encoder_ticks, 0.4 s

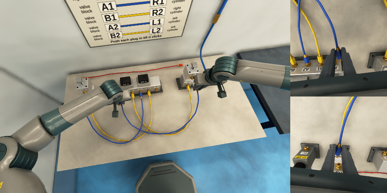R joints 91 37 -101 99 -101 75 -111, 673 -205 146, 19 -2 -98, 9 100 0, 17. L joints 84 40 -99 98 73 -74 67, 671 231 94, 19 2 -98, -10 99 1, 17. Torso joints 805. Base. Camera 387 121 797, 39 -4 -92, -14 -99 -1
3089,2474,896,3171,896,2905,783,17,3008,2501,924,3158,2882,1206,2810,17,805,0,0,2048

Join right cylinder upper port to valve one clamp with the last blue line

3089,2465,893,3135,907,2881,696,0,2969,2465,915,3094,2861,1262,2739,0,805,0,0,2048
